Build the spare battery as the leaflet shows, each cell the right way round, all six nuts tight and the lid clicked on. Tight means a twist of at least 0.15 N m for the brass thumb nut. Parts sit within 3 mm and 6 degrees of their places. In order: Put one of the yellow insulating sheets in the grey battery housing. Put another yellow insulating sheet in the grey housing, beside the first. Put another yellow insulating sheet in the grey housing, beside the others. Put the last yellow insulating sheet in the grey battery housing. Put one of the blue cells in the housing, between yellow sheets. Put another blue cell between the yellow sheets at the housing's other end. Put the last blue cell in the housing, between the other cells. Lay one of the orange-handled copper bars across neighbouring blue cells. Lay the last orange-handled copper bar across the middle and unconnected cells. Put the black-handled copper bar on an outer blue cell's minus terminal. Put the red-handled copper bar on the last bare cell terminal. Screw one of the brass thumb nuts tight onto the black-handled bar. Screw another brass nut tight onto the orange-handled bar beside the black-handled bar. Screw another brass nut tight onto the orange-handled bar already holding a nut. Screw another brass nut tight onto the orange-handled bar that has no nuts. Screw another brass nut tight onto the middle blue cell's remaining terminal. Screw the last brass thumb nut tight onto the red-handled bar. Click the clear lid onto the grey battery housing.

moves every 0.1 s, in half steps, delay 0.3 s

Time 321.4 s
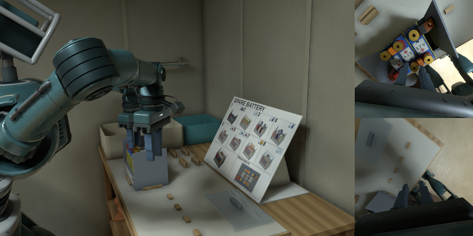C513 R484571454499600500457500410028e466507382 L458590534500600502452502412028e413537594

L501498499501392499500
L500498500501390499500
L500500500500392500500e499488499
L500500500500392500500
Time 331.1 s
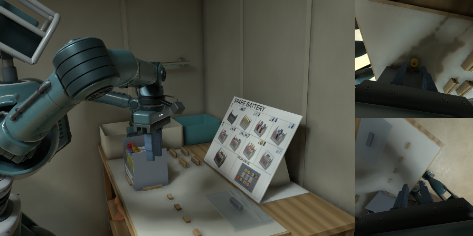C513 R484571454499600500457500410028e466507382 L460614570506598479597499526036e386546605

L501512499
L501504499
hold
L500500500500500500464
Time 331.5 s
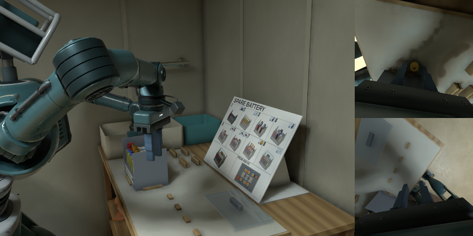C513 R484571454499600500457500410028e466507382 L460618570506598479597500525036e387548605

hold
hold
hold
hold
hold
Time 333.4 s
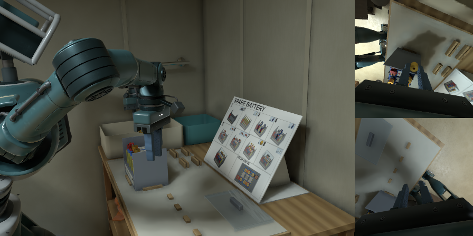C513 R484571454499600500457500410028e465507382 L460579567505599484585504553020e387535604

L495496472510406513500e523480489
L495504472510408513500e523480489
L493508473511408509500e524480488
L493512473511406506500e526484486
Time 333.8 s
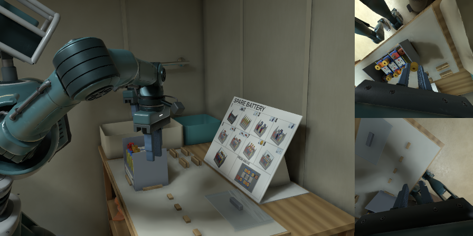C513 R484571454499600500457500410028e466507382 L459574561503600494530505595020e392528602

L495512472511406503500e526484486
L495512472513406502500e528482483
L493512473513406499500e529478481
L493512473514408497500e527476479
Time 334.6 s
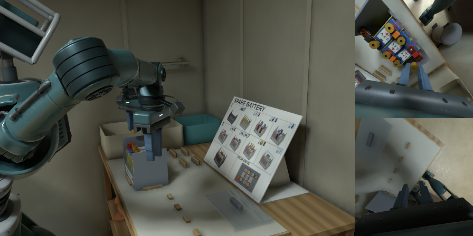C513 R484571454499600500457500410028e466507382 L456579550497599513414491550020e402520596

L496516482511438492500
L497520491506466494500
L499518496503484497500
L499508499501492499500
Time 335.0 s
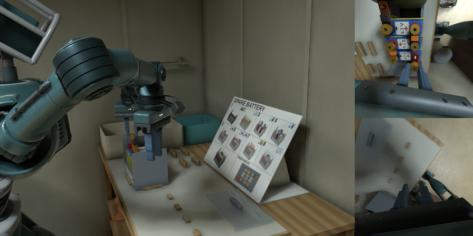C513 R484571454499600500457500410028e466507382 L455583544495597523402499482020e410515588

L499502499
hold
L500500500
hold
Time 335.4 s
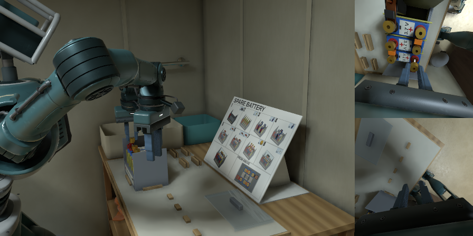C513 R484571454499600500457500410028e466507382 L454585543494597523403501474020e412515588

hold
L501504501
L500510503501500501500
L499510501
L500508500
L500508500
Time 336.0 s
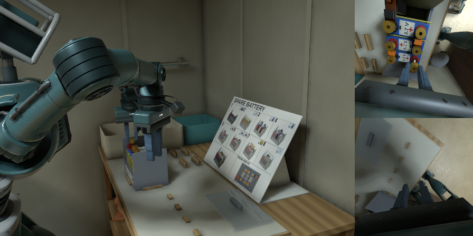C513 R484571454499600500457500410028e466507382 L454586543494597524403500474020e412516588

L500508500
hold
hold
hold
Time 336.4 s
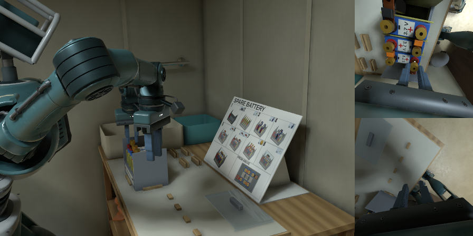C513 R484571454499600500457500410028e466507382 L455588543494597524403500474020e413516588

L500502500
L500506500500500500514
L500504500500500500508
hold
L500500500
hold
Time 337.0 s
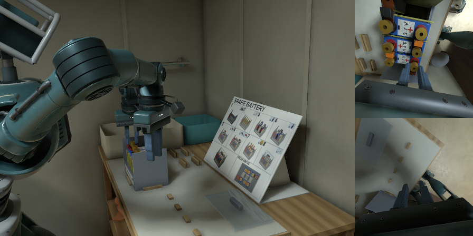C513 R484571454499600500457500410028e466507382 L455589543494597524403500474028e413517588

hold
L500500500492498497500
L500498500483498494500
L500498500482498493500
L500498500482498493500
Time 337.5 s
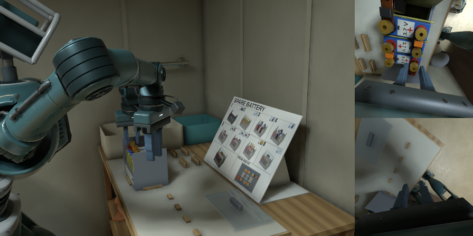C513 R484571454499600500457500410028e466507382 L455589543495597522404500474028e412517589

L500498500482498496500
L500500500482498496500
L501500499489498497500
hold
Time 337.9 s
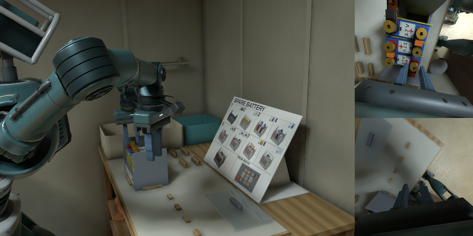C513 R484571454499600500457500410028e466507382 L454588543499600507404501472028e405521594

hold
L500500500500500500472
hold
hold
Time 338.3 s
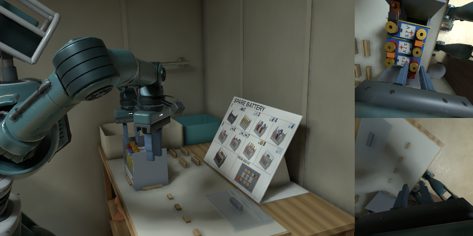C513 R484571454499600500457500410028e466507382 L455588543500600502404501471028e403522596

hold
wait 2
L501500501500546500500
L501500501500592500500e500506503
L501500501500608500500
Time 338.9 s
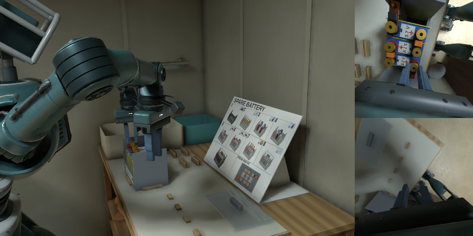C513 R484571454499600500457500410028e466507382 L454588543500600502404501471020e403522596

L501500501500610500500
L500500503500610500500e500512503
L500500503500610500500
L499500501500608500500e500504500
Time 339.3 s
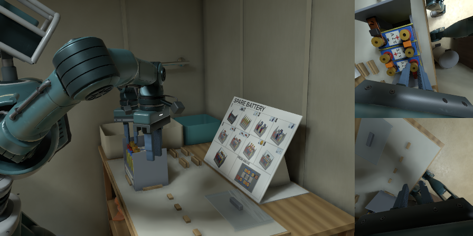C513 R484571454499600500457500410028e466507382 L455588543500600502407499536020e403525597

L500500500500608500500
L501500501500610500500
L500500503500610500500
L500502503500608500500e500504500
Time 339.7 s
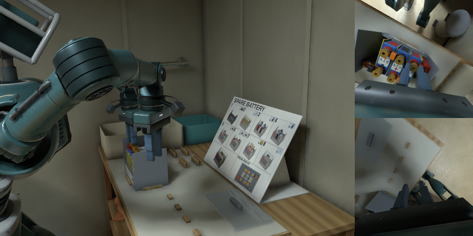C513 R484571454499600500457500410028e466507382 L455589543501600502464498593020e403526597

L499502501501610501500
L499502501501610501500
L500502503500610500500
L500502503500610500500e501508501
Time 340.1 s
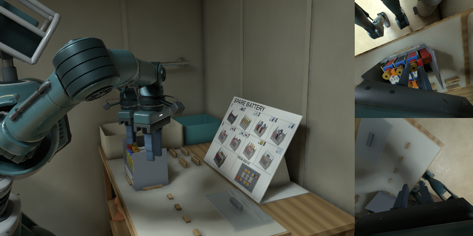C513 R484571454499600500457500410028e465507382 L455589543501600502536498593020e403528598

L500502503500608500500
L500502503501608501500
L500502503501610501500e503506500
L500502503500610500500
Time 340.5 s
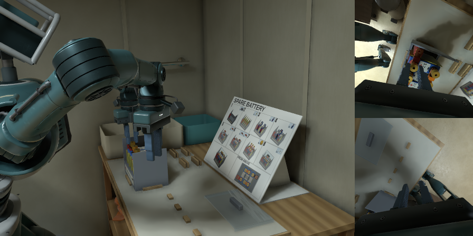C513 R484571454499600500457500410028e466507382 L455589543500600502597499526020e403531598

L500502503500610500500
L500502503500610500500e500504500
L500502503500608500500
L500502503500608500500
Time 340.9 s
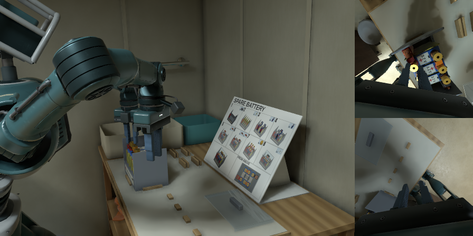C513 R484571454499600500457500410028e466507382 L455589543500600502584501446020e404533598

L500502503500610500500e500504500
L499502501500610500500
L499502501500602500514
L499502501500562500508
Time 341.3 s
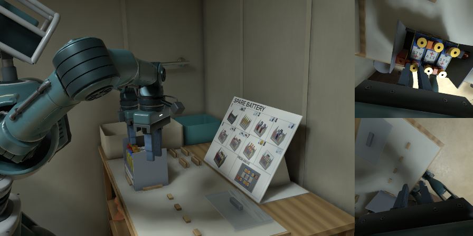C513 R484571454499600500457500410028e466507382 L455589543500600502516501401020e404534598

L500502500500522500500
hold
hold
hold
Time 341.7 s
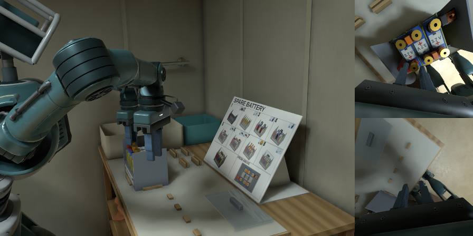C513 R484571454499600500457500410028e465507382 L454589543500600502458502409028e404535599

L500498500500452500500e499488499
L500498500500406500500
L500498500501392499500
L500500500501392499500
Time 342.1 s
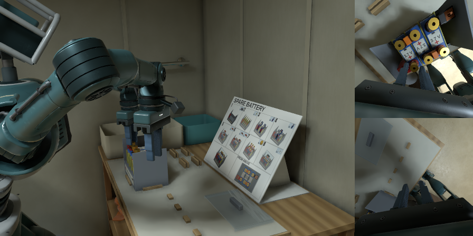C513 R484571454499600500457500410028e465507382 L454589543500600502471502404028e404534598

L500500500500392500500e500488497
L500500500500392500500
L501500499500392500500
L501500499500392500500
